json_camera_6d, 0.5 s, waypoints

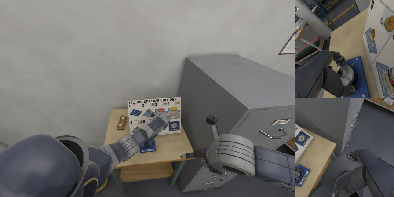R 193 244 448, -49 49 72, 87 28 40, 96, tips 15 -12 123, 21 106 124, 4 106 125, -13 107 122, -28 104 102. L -6 323 804, 0 79 61, 91 -25 32, 65, tips 15 -7 125, 24 -87 126, 6 -87 125, -10 -40 66, -21 -39 59. Base. Camera 789, 0 -78 -62
{"right": {"position": [0.193, 0.244, 0.448], "rotation": [0.005, -0.828, 0.560, 0.873, 0.277, 0.402], "gripper": 0.096, "thumb": [0.015, -0.012, 0.123], "index": [0.021, 0.106, 0.124], "middle": [0.004, 0.106, 0.125], "ring": [-0.013, 0.107, 0.122], "little": [-0.028, 0.104, 0.102]}, "left": {"position": [-0.006, 0.323, 0.804], "rotation": [-0.408, -0.558, 0.723, 0.913, -0.253, 0.320], "gripper": 0.065, "thumb": [0.015, -0.007, 0.125], "index": [0.024, -0.087, 0.126], "middle": [0.006, -0.087, 0.125], "ring": [-0.010, -0.040, 0.066], "little": [-0.021, -0.039, 0.059]}, "base": [0.000, 0.000, 0.000]}

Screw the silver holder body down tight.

{"right": {"position": [0.192, 0.244, 0.447], "rotation": [0.005, -0.828, 0.561, 0.873, 0.277, 0.401], "gripper": 0.096, "thumb": [0.015, -0.012, 0.123], "index": [0.021, 0.106, 0.124], "middle": [0.004, 0.106, 0.125], "ring": [-0.013, 0.107, 0.122], "little": [-0.028, 0.104, 0.102]}, "left": {"position": [-0.006, 0.324, 0.804], "rotation": [-0.408, -0.558, 0.723, 0.913, -0.252, 0.320], "gripper": 0.051, "thumb": [0.015, -0.011, 0.125], "index": [0.024, -0.079, 0.126], "middle": [0.006, -0.078, 0.125], "ring": [-0.010, -0.040, 0.065], "little": [-0.021, -0.039, 0.059]}, "base": [0.000, 0.000, 0.000]}
